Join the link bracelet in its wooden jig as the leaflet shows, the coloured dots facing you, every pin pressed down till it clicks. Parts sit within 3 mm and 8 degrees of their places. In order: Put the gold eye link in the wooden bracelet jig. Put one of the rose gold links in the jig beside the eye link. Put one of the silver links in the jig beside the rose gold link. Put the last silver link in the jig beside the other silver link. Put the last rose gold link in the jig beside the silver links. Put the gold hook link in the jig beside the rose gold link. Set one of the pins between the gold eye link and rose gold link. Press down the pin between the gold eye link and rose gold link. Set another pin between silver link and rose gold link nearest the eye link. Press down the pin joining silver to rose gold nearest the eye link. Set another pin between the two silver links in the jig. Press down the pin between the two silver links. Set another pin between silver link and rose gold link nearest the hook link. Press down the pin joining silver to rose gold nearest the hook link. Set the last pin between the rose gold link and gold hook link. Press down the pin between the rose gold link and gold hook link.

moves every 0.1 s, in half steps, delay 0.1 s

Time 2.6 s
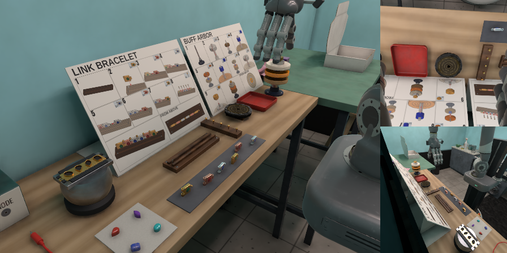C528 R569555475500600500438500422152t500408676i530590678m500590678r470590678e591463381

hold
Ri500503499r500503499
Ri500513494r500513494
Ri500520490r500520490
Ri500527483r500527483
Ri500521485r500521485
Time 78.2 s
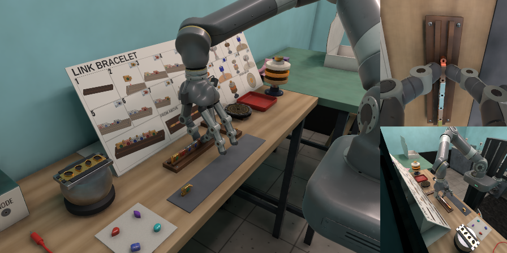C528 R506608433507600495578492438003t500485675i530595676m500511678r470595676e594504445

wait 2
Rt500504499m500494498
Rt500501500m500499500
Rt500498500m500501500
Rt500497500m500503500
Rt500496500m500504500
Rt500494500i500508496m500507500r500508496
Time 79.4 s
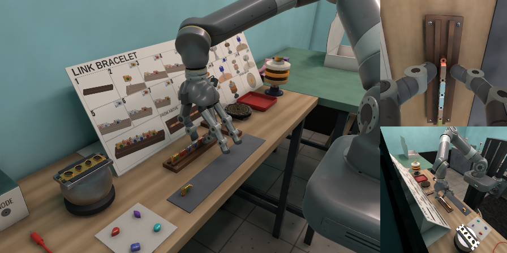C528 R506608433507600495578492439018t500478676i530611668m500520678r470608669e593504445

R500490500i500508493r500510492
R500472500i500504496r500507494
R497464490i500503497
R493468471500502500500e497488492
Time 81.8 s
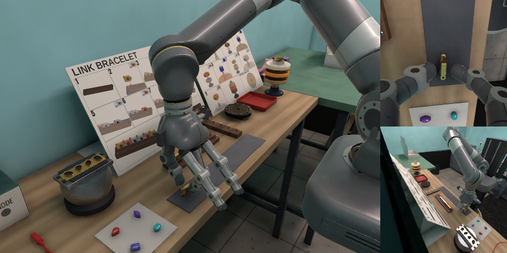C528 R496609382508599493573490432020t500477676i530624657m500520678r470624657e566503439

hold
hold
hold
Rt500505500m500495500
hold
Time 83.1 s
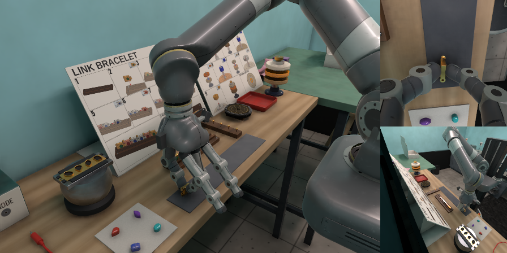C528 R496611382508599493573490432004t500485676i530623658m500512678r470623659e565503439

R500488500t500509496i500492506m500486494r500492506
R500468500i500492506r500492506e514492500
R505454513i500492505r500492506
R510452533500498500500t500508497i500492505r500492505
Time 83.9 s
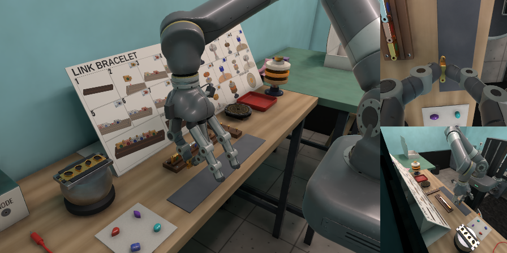C528 R500600398507599492575490434003t500485675i530602672m500511678r470603673e579499440

R528500604502496498500e555504508
R528500604502496498500i500495503r500497501e552502506
R530500606r500498500e548502504
R528502604502496500500e542504503
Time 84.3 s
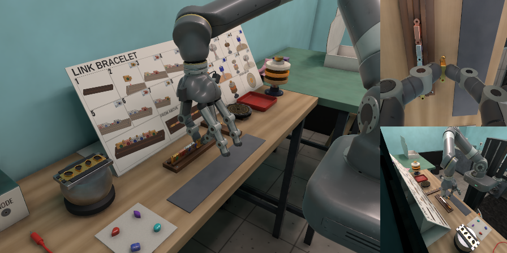C528 R507600421508599493577489437003t500485675i530596675m500511678r470598675e592501443

R526504592r500497501
R520508571502498498500
R511508544
R504504517
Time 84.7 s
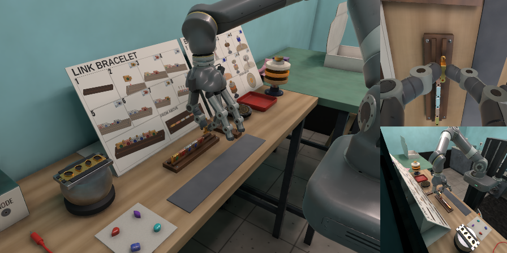C528 R512601439508599493578489438003t500485675i530595676m500511678r470595676e600502443

R500500502
hold
hold
R500500500
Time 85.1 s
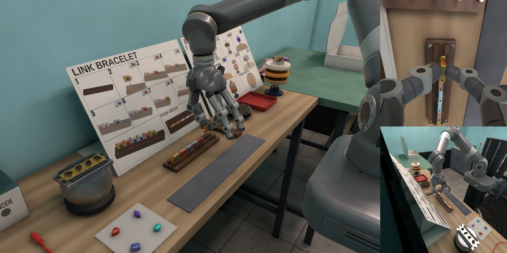C528 R512602440508599494578490438003t500485675i530595676m500511678r470595676e600502443

R500502500
R500518498502500502500
R500532498
R502530498502500502500
R500520500
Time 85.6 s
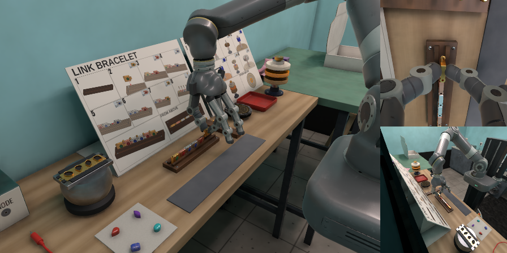C528 R512605440508600494578491438003t500485675i530595676m500511678r470595676e600503444

R498510498
R496504496e497510506
R495502491
R493500489
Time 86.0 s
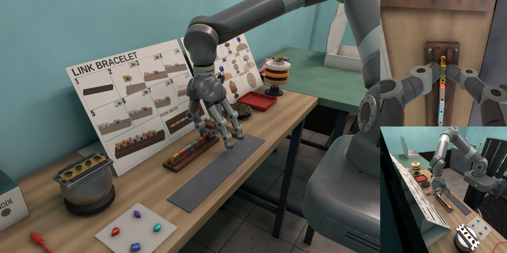C528 R512608440507600495578492438003t500485675i530595676m500511678r470595676e599505445

R493500491
R495500493
hold
hold
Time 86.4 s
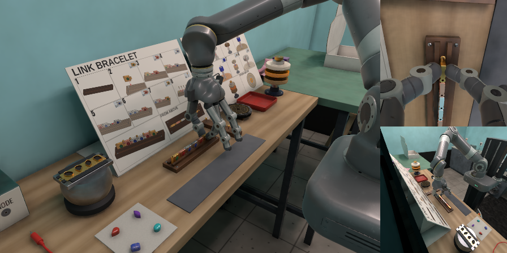C528 R510608438507600495578492438003t500485675i530595676m500511678r470595676e598505446

hold
Rt500504498m500493497
Rt500501500m500499500
Rt500498500m500501500
Rt500497500m500503500
Rt500496500m500504500
Rt500494500i500508496m500507500r500509496
Rt500496500i500518490m500505500r500517491
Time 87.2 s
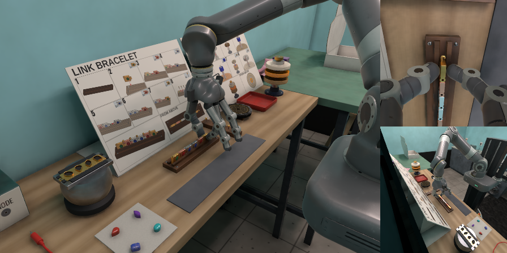C528 R510608438507600495578492438010t500481676i530595676m500515678r470595676e598505446

Rt500498500i500520488r500517490
Ri500518488r500516489
Ri500513490r500514490
R500490500i500508493r500510492
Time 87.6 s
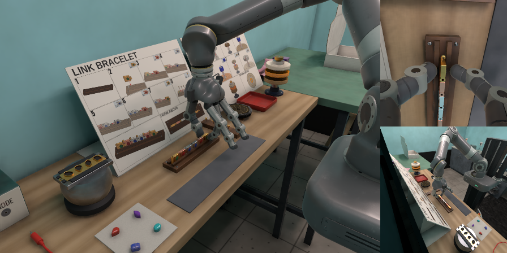C528 R510608438507600495578492438017t500479676i530618663m500519678r470615664e598505446

R500474500i500505496r500506495
R499464506500508500500
R502468518498524500500i500501499
R504478535498544500500r500505496
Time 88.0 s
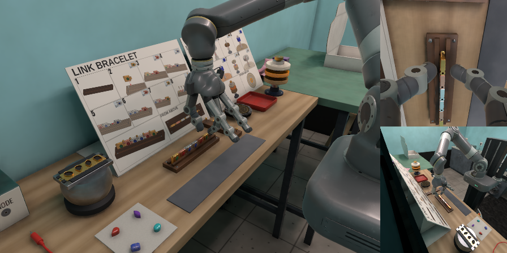C528 R510603439506600495575492434017t500478676i530625657m500519678r470621660e599502444

R504490549498562500500i500500499e514504502
R504498555500574498500r500503497e513508506
R504502557500578498500i500503497e513508506
R504500557500576500500i500503497
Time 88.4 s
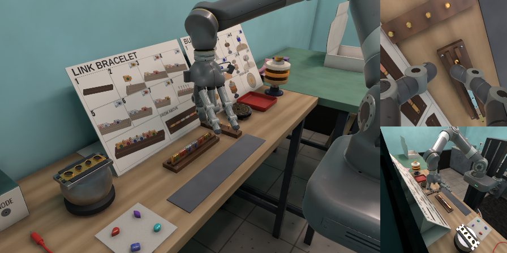C528 R511601449504600491534491407017t500478676i530620661m500519678r470625657e602502444

R506500557500576502500i500503497
R506500557500576502500i500503497
R506502557500576500500i500506494e512506503
R504506549500566500500
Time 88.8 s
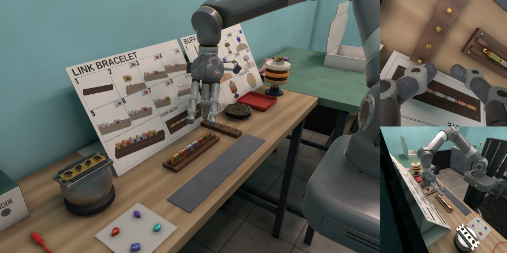C528 R512601462498600490476490403017t500478676i530618663m500519678r470625657e605503444

R504514537500552502500i500507494
R503514523500532502500
R501508508500512500500i500503497
R500502502i500503497
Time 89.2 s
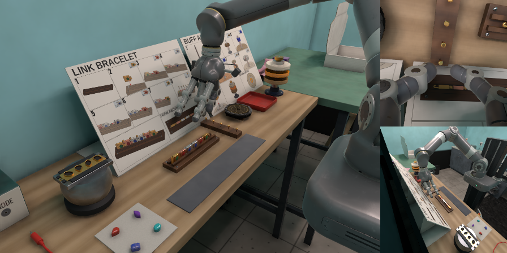C528 R513603469494599491445489417017t500478676i530622659m500519678r470625657e606505445

Ri500503497
hold
R500510500
R500528500i500505496
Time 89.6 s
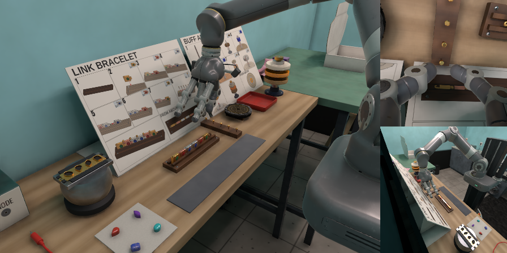C528 R513603469494599491445489417017t500478676i530622660m500519678r470625657e606505445

R500534500
R500524500i500502498
R500512500
hold
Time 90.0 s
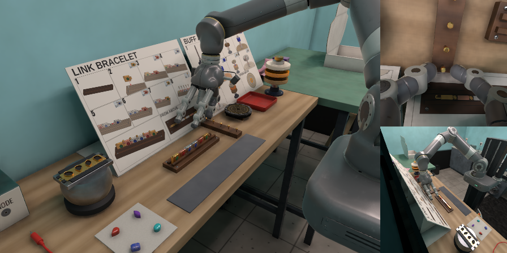C528 R513609469494599491446489417017t500478676i530625657m500519678r470625657e605507447

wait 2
Rt500505500m500494500
hold
Rt500505500m500494500
Rt500505500m500494500
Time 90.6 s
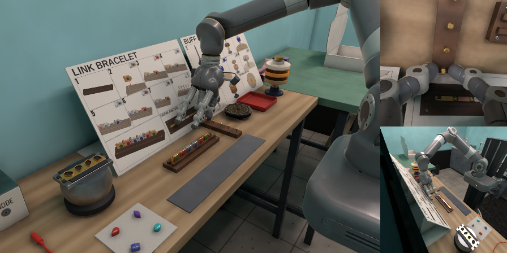C528 R513610469494599491446489417011t500481676i530625657m500515678r470625657e605508447

Rt500505500m500494500
Rt500499500m500497499
R500496498t500503498i500499501m500495497r500499501
R500490498t500506497i500494505m500490495r500493506e504500498
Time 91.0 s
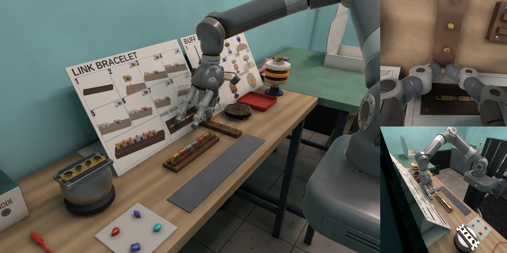C528 R513609469494599491446490417004t500484676i530625657m500512679r470625657e605507447

R500478500t500509496i500493506m500488494e506496497
R500468502i500492506m500489495r500492506
R495462489i500492506r500492506
R488458466i500492506r500492506
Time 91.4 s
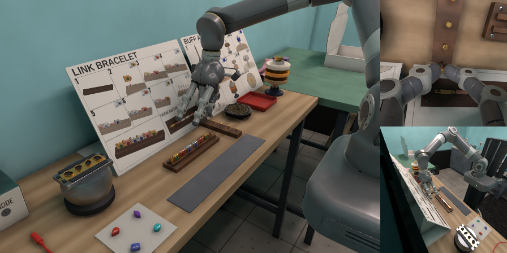C528 R513605469494599491446489417002t500485675i530618663m500510677r470618663e606506446

R477464441t500506498i500492505m500491497r500492505
R467482418t500504499i500492505m500495498r500492505e483480486
R463496403i500492505r500492505e479488492
R461500399i500493504m500494498r500493504e473488493
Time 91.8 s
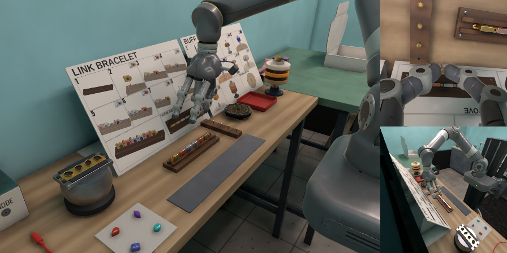C528 R508598457494599492445490417003t500485675i530608669m500510678r470608669e604500442

R461498399t500505498i500494503m500492497r500494503e466486494
R461500401t500506498i500495502m500491496r500495502e462488494
R461500399t500507497i500495502m500489495r500495502e459490493
R461500399t500508497i500496502m500488495r500496502e455492493
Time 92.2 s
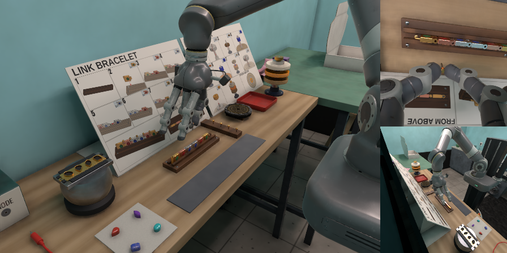C528 R500598438494600492445490417003t500485675i530601673m500511678r470601673e597497440

R466502412i500497502r500497502e457496493
R474508433m500489495e462500498
R485510458t500507497i500498501r500498501e476502501
R494504483e492502501
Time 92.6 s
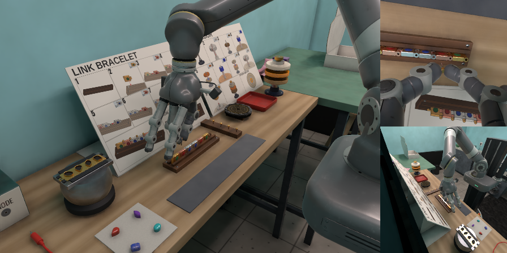C528 R492599416495600492445490417002t500485675i530596676m500510678r470596676e587496438

Rt500506498m500491496e502504502
Rt500503499i500501500m500494498r500501500
Ri500505498m500495498r500505498
R500504500t500503499i500507496r500507496
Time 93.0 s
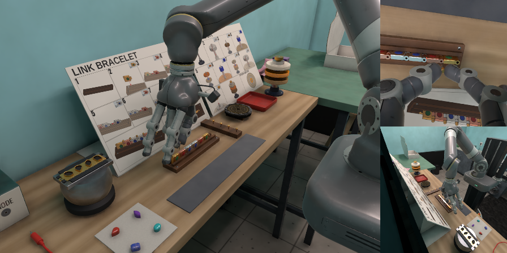C528 R491600414494599491445490417002t500485675i530595676m500511678r470595676e586496439

R498510500i500507496r500507496
R498512500i500506497r500506497
R498512500
R500512500i500503498r500503498
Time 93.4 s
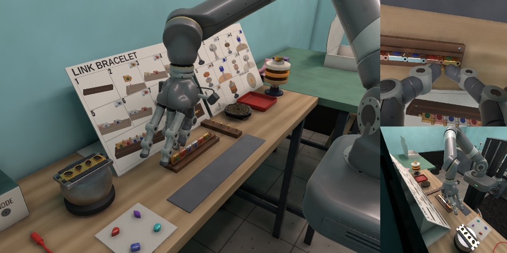C528 R491601414494599491445489417003t500485675i530603672m500511678r470603672e585497439

R502510500
R502508500
R500504500
hold
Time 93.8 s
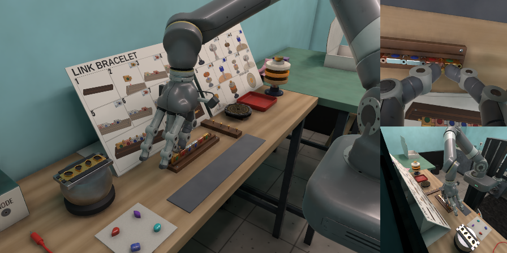C528 R491603414494599491446489417003t500485675i530605671m500511678r470605671e584498440

hold
hold
Rt500501499m500497499
Rt500501500m500499500
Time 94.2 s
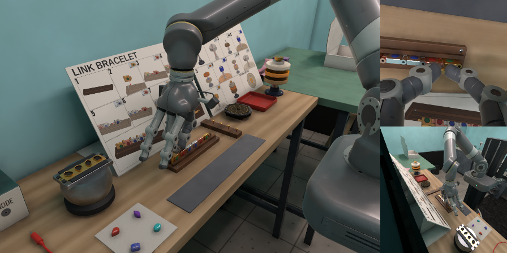C528 R491604414494599491446489417003t500485675i530606670m500511678r470606670e584498440

Rt500499500m500502500
Rt500497500m500503500
Rt500496500m500504500
Rt500494500i500505497m500506500r500505497
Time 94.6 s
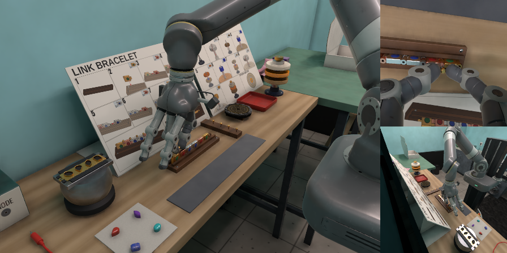C528 R491604414494599491446489417007t500483676i530606670m500513678r470606670e584498440

Rt500496500i500512492r500512492
Ri500513491r500513491
Ri500512491m500502500r500511492
Ri500508494r500508494
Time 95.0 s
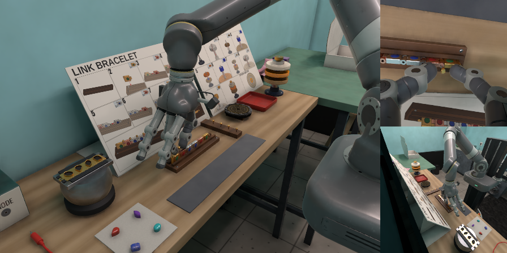C528 R491604414494599491446489417017t500479675i530618663m500519678r470618663e584498440

R500490500i500505496r500505496
R500472500
R495468491r500501499
R487480476i500502498
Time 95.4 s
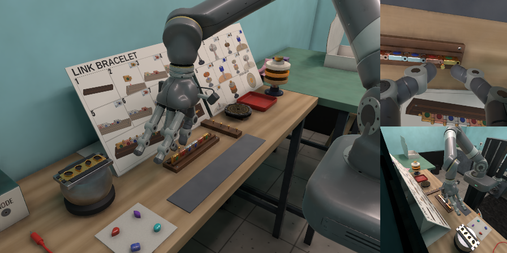C528 R491600414494599491446489417018t500478676i530623659m500520678r470622659e585496439

R483496474r500503497
R489510487
R498518498
R502522500r500503497
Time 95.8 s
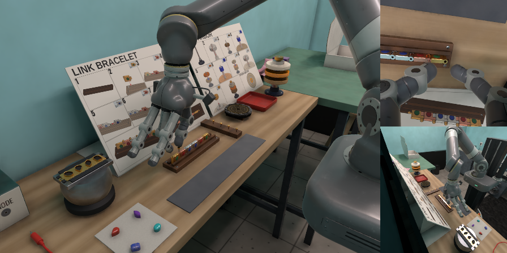C528 R488600409494599491446490417017t500479675i530623659m500520678r470622659e582495437

R500522500t500499501e495514509
R500522500e495514511
R500522500e495512509
R500516498
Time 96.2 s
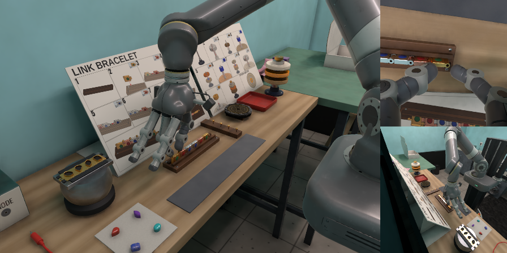C528 R488603410494600492445490417016t500480675i530623659m500520678r470622659e581497439

Rt500497502
Rt500496503
hold
R498510496t500495503
R498500496t500494503
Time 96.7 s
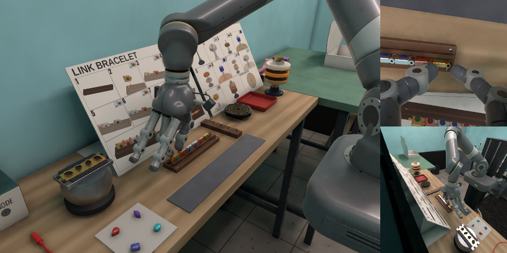C528 R488603410495600493445491417015t500481675i530623659m500520678r470622659e580497439

R498486498
R500472500
R505470509t500500499
R512486521500502500500t500502499
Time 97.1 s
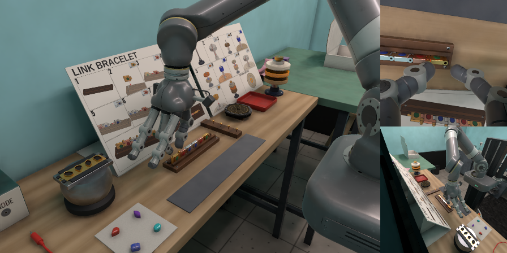C528 R488601409494599492446490417020t500476677i530623659m500520678r470622659e582496438

R521500541500504500500
R533506560500506500500t500502499e545508511
R544506575500508500500
R548508588500508500500
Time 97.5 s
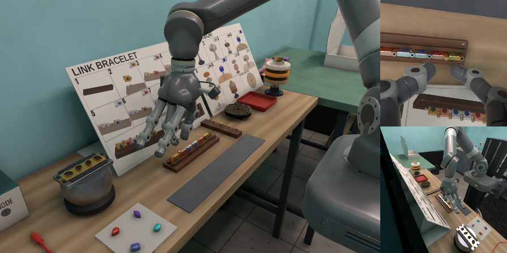C528 R492598416494599492444490418019t500477676i530623659m500520678r470622659e589495438

R550510592500508500500
R552510593500508500500e551514508
R552508593500508498500e550514506
R552504595500510498500e544510501
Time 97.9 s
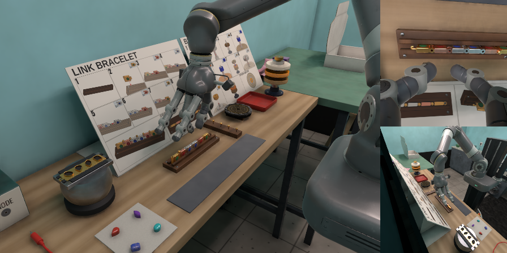C528 R504600438493599492439489422018t500478676i530623659m500520678r470622659e602498440

R550502590502508498500e538506500
R545502582502508500500
R537508567500506500500
R525514547500504498500
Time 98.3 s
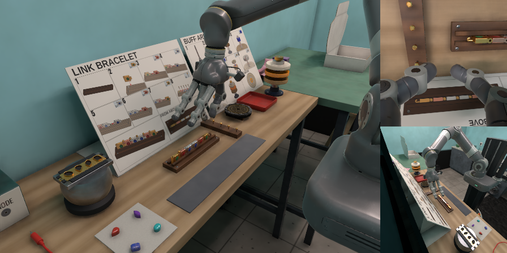C528 R515601458492599492434489426018t500478676i530623659m500520678r470622659e611500440

R515514528
R505508509502502500500
hold
hold
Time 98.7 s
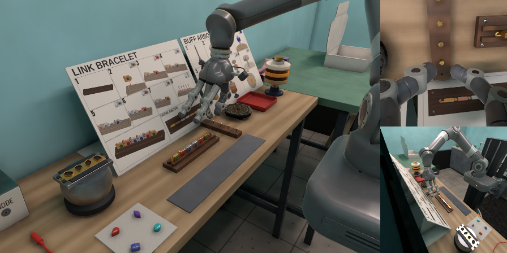C528 R519603465492599492432489428018t500478676i530623659m500520678r470622659e612502441

hold
R500518500
R500534500
R500532500
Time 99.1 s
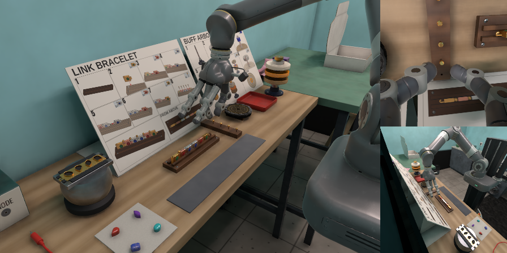C528 R519604465492599493432489428018t500478676i530623659m500520678r470622659e612502442

R500518500
R500508498
Re502506504
R500500500
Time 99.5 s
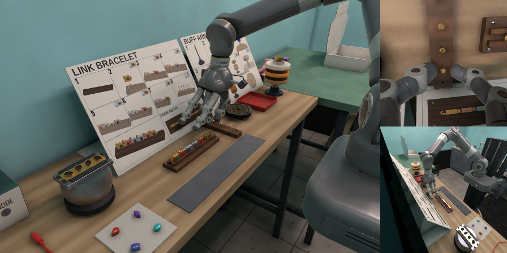C528 R519610464492599492432489428018t500478676i530623659m500520678r470622659e611504443

hold
Rt500504500i500502498m500495500r500502498
Rt500505500
Rm500494500
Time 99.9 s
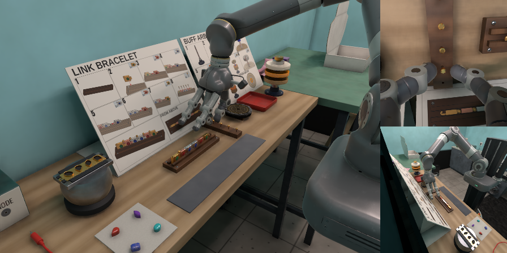C528 R519610464492599492432489428018t500478676i530623659m500519678r470622659e612504444

Rt500505500m500494500r500503497
Rt500505500m500494500
Rt500502500m500494500
R500500500m500497498
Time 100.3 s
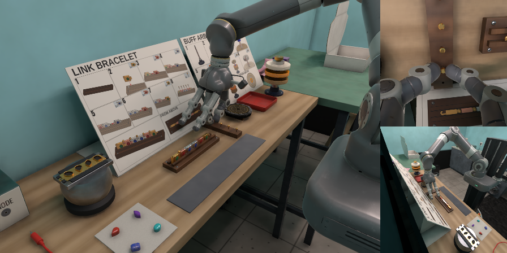C528 R519610465492599493432489428005t500484676i530622660m500512679r470621660e612504444

R500494500t500505498i500501499m500493496r500502498
R500484500t500508496i500497503m500489494r500498502
R500472500t500509496i500493506m500488495r500494505
R498464496i500491507r500493506
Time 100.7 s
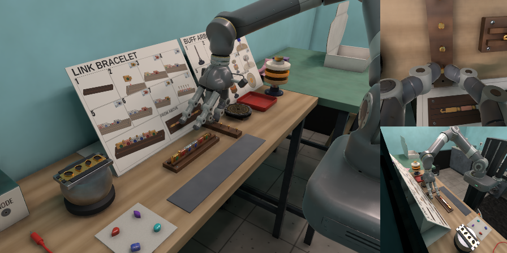C528 R519609465492599492432489428003t500484676i530621660m500510678r470620661e612504443

R490460483i500492506r500492506
R482460464500500498500i500494504r500494504
R471474440i500495503r500495503e483484488
R460490425i500495503r500496503e478490495
